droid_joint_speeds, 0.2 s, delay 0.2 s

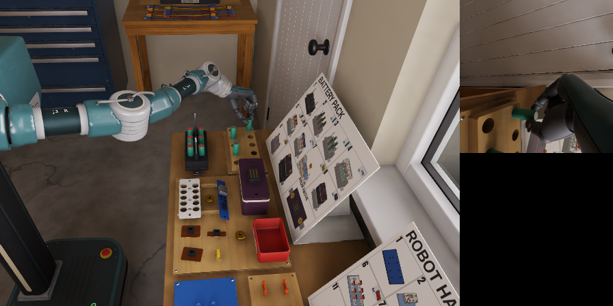R joints 77 -19 -87 38 33 -57 16, 701 228 63, 40 -41 -82, 71 71 0, 5, tips 15 32 124, 16 59 126, 7 44 72, -10 40 63, -21 39 57. Torso joints 602. Camera 563 -749 758, 6 75 -65, 100 -6 2

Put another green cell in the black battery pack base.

[0.07, 0.02, 0.06, 0.06, 0.04, -0.08, -0.04, 1.00, 0.000, 0.000, 0.000, -0.002, -0.003, -0.005, 0.000, 0.000, -0.008, 0.000, 0.000, -0.006, -0.002, 0.000, -0.008, 0.000]
